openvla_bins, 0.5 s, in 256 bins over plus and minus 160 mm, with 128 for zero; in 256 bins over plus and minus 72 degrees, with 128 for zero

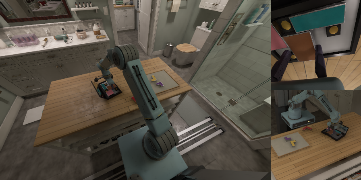R -232 -54 813, 0 64 77, -58 -62 52, 57. Camera 633, 0 -64 -77

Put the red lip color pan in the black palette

175 139 102 128 127 127 157
